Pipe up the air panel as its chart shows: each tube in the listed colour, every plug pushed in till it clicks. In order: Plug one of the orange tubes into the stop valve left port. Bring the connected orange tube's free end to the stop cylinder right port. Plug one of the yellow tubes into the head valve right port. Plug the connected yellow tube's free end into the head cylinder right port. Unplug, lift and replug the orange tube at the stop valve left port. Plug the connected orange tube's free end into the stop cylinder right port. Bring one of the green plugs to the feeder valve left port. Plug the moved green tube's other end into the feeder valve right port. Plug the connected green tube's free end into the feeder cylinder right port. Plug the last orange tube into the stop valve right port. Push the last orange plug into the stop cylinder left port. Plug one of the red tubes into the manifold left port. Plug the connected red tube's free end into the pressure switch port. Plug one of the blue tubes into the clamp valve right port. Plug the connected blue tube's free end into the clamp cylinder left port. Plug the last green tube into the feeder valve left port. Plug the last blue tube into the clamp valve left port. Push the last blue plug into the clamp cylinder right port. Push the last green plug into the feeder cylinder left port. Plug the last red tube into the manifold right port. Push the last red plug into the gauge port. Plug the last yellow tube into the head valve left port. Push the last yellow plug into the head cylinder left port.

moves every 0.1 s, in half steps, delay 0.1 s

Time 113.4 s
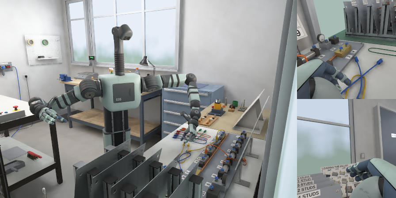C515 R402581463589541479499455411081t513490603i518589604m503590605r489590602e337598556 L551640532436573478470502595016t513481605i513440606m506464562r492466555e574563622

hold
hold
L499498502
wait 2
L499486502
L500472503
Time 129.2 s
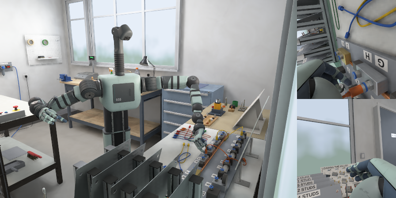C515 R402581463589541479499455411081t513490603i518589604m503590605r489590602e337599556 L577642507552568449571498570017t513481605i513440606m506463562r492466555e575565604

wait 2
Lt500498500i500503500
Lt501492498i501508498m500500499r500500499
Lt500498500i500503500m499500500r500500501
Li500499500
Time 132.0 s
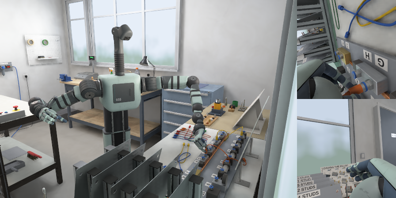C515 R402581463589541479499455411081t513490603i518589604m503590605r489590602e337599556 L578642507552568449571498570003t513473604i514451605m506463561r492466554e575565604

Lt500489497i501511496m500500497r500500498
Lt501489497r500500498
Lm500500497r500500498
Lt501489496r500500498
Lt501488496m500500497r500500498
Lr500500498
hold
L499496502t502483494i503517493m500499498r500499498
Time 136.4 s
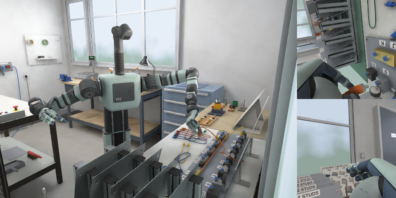C515 R402581462589541479499455411081t513490603i518589604m503590605r489590602e337598556 L562608492552568449571498570003t512473604i514452605m506462553r492464546e572550598

L463448492e488476486
L475462496
L486476499
L494488501
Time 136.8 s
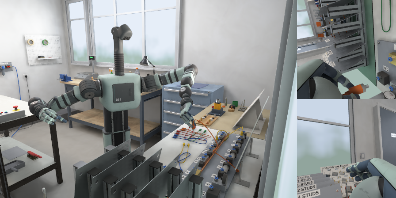C515 R402581463589541479499455411081t513490603i518589604m503590605r489590602e337598556 L554598490552568449571499570003t512473604i514452605m506462553r492464546e569543594

hold
Lt504483494i503515494
hold
hold
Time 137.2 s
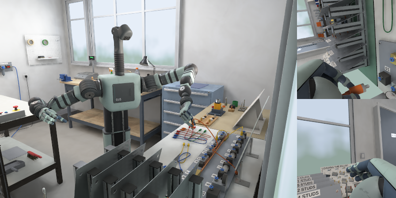C515 R402581463589541479499455411081t513490603i518589604m503590605r489590602e337598556 L554597490552568449571499570003t513472604i516452605m506462553r492464546e569543594

hold
hold
hold
L499484502
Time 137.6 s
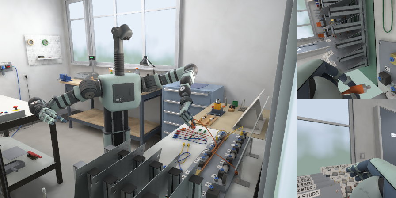C515 R402581463589541479499455411081t513490603i518589604m503590605r489590602e337598556 L554597490552568449571499570002t513472604i518452605m506462553r492464546e569543594

L499464502
L499442504t505484494i499516493
L497426508
L490414513497502500500
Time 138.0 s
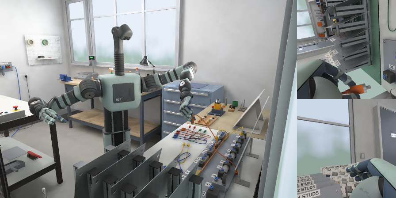C515 R402581462589541479499455411081t513490603i518589604m503590605r489590602e337598556 L553588490552568449571499570002t513472604i519452605m506462553r492464546e568540595

L483408522496506502500t505484494i497517492
L474420538492512504500
L467436550487516507500e513516555
L461440558484520511500
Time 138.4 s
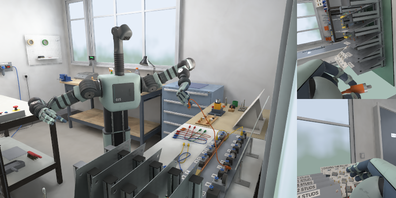C515 R402581462589541479499455411081t513490603i518589604m503590605r489590602e337598556 L548571496547567442575504566002t514472604i520452605m506462553r492464546e567534602

L458438561482522511500t506483494
L459430557482524511500
L461422551482524511500
L465414546482524511500
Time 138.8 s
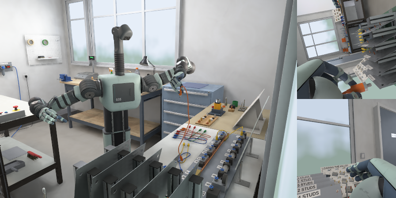C515 R402581463589541479499455411081t513490603i518589604m503590605r489590602e337598556 L539556508530561427584519550003t516472604i520452605m506462553r492464546e570540616

L467412543482524511500
L472416539483522512500
L475420536484522511500
L480434530487518507500
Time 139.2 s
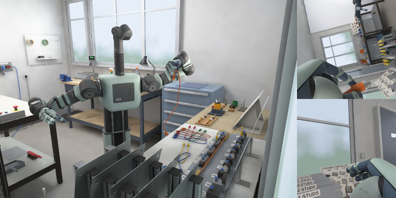C515 R402581463589541479499455411081t513490603i518589604m503590605r489590602e337598556 L531537516512552415589532532003t518473604i520452605m506462553r492464546e570544623

L486452522490512507500
L493474512494506505500
L496490505497502500500
hold
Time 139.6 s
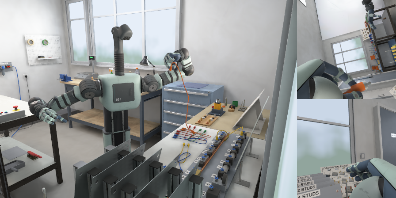C515 R402581463589541479499455411081t513490603i518589604m503590605r489590602e337598556 L528528520503547412590537523003t518473604i520452605m506462553r492464546e570545625

hold
hold
hold
hold
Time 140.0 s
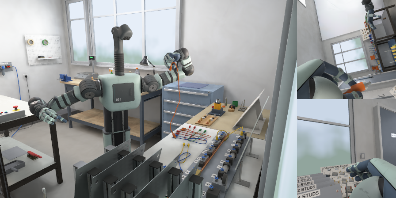C515 R402581463589541479499455411081t513490603i518589604m503590605r489590602e337598556 L528528519503547412590537522003t518473604i520452605m506462553r492464546e570545625

hold
hold
hold
hold
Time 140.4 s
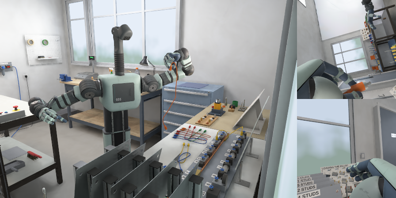C515 R402581463589541479499455411081t513490603i518589604m503590605r489590602e337598556 L528528519503547412590537523003t518473604i520452605m506462553r492464546e570545625

hold
hold
hold
hold
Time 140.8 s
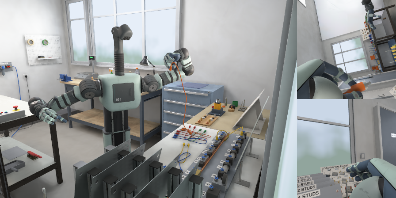C515 R402581463589541479499455411081t513490603i518589604m503590605r489590602e337598556 L528528519503547412590537523003t518473604i520452605m506462553r492464546e570545625

hold
hold
hold
hold
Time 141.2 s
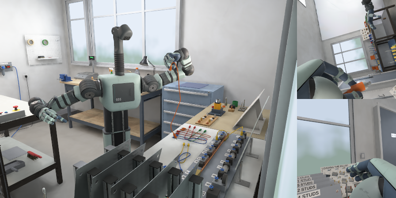C515 R402581463589541479499455411081t513490603i518589604m503590605r489590602e337598556 L528528519503547412590537523003t518473604i520452605m506462553r492464546e570545625

hold
hold
hold
hold
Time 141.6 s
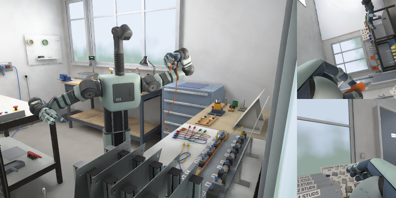C515 R402581463589541479499455411081t513490603i518589604m503590605r489590602e337598556 L528528519503547412590537523003t518473604i520452605m506462553r492464546e570545625

hold
hold
hold
hold
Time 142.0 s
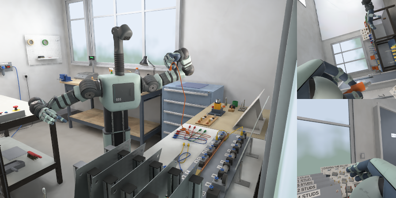C515 R402581463589541479499455411081t513490603i518589604m503590605r489590602e337598556 L528528519503547412590537523003t518473604i520452605m506462553r492464546e570545625

hold
hold
hold
hold
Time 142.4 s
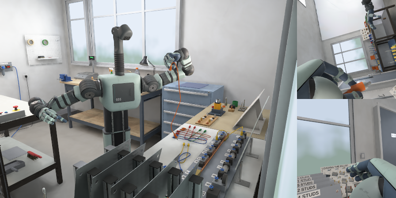C515 R402581463589541479499455411081t513490603i518589604m503590605r489590602e337598556 L528528519503547412590537523003t518473604i520452605m506462553r492464546e570545625

hold
hold
hold
hold
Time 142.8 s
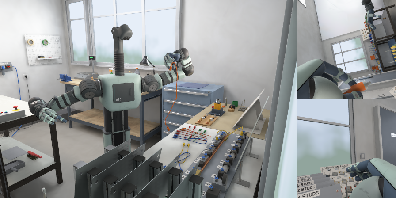C515 R402581463589541479499455411081t513490603i518589604m503590605r489590602e337598556 L528528519503547412590537523003t518473604i520452605m506462553r492464546e570545625

hold
hold
hold
hold
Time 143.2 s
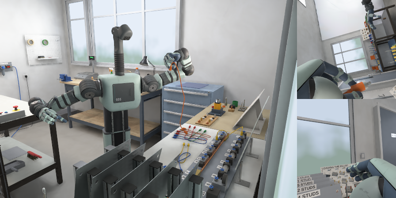C515 R402581463589541479499455411081t513490603i518589604m503590605r489590602e337598556 L528528519503547412590537523003t518473604i520452605m506462553r492464546e570545625

hold
hold
hold
hold
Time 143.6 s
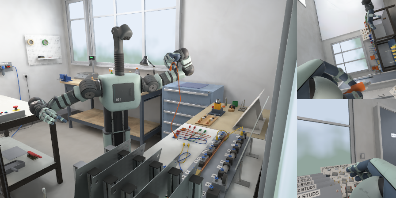C515 R402581463589541479499455411081t513490603i518589604m503590605r489590602e337598556 L528528519503547412590537523003t518473604i520452605m506462553r492464546e570545625

hold
hold
hold
hold
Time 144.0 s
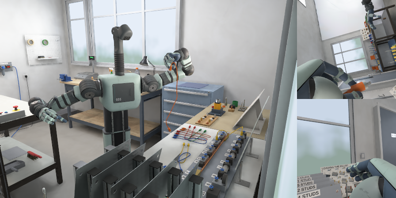C515 R402581463589541479499455411081t513490603i518589604m503590605r489590602e337598556 L528528519503547412590537523003t518473604i520452605m506462553r492464546e570545625

hold
hold
hold
L503506522501500498500
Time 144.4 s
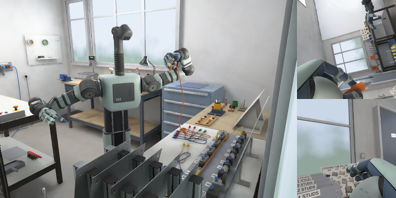C515 R402581463589541479499455411081t513490603i518589604m503590605r489590602e337598556 L528528519503547412590537523003t518473604i520452605m506462553r492464546e570545625

L503516545504496498500e507536518
L505524569504492498500
L510532586505490496500
L509536597508490496500
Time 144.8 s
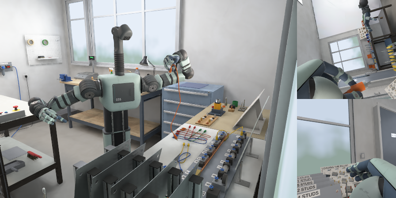C515 R402581463589541479499455411081t513490603i518589604m503590605r489590602e337598556 L530534533508549413590534528003t518473604i520452605m506462553r492464546e570555632

L509540600509490494500
L511540601510490493500e487568540
L511542601512488494500e479562547
L513546595511488496500
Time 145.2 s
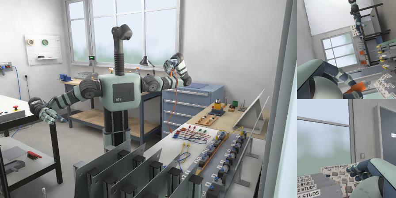C515 R402581463589541479499455411081t513490603i518589604m503590605r489590602e337598556 L532543555517554418588528537003t518473604i520452605m506462553r492464546e567571642

L515548582509490494500
L522554550508492496500e472550534
L535558514508492496500e479540521
L541560479508492496500e502530484
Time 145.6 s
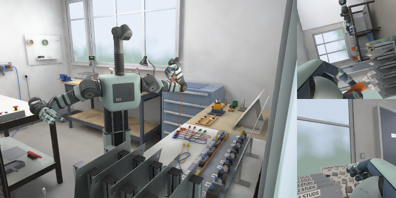C515 R402581463589541479499455411081t513490603i518589604m503590605r489590602e337598556 L537554566524558422586524544003t518473604i520452605m506462553r492464546e563581648

L542558454508492496500e522526451
L541562440509490494500e522520451
L541568433509488494500e507504485
L541568430509488494500e499486512
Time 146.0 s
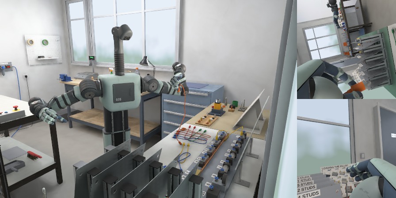C515 R402581462589541479499455411081t513490603i518589604m503590605r489590602e337598556 L546568555530562427584519551003t518473604i520452605m506462553r492464546e565587642

L542568432506488495500e502474507
L545568431506488495500
L546568430506488495500
L547568428506488495500
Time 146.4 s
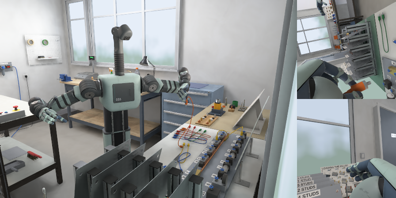C515 R402581463589541479499455411081t513490603i518589604m503590605r489590602e337598556 L557585538540565436579511560003t518473604i520452605m506462553r492464546e567580641

L546568427508488496500
L543572430509488494500
L543576434508488493500
L539580439505490496500
